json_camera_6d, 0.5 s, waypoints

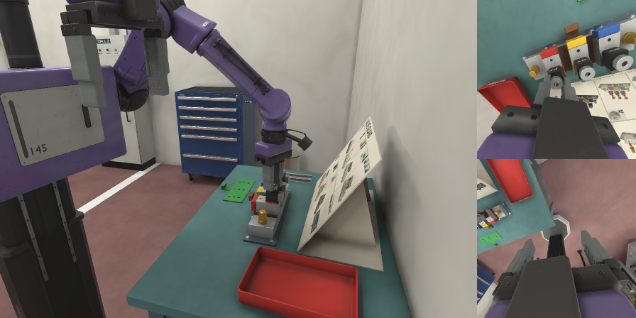R -137 -86 362, 2 94 35, -47 32 -82, 94. L 93 68 782, 1 94 35, 74 -24 63, 25. Base. Camera 468, -2 -94 -35
{"right": {"position": [-0.137, -0.086, 0.362], "rotation": [0.883, 0.149, -0.446, -0.470, 0.317, -0.824], "gripper": 0.094}, "left": {"position": [0.093, 0.068, 0.782], "rotation": [-0.672, -0.250, 0.698, 0.741, -0.245, 0.626], "gripper": 0.025}, "base": [0.000, 0.000, 0.000]}

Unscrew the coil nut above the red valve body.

{"right": {"position": [-0.138, -0.086, 0.362], "rotation": [0.883, 0.149, -0.446, -0.470, 0.317, -0.824], "gripper": 0.094}, "left": {"position": [0.094, 0.069, 0.783], "rotation": [-0.664, -0.251, 0.704, 0.747, -0.243, 0.619], "gripper": 0.040}, "base": [0.000, 0.000, 0.000]}
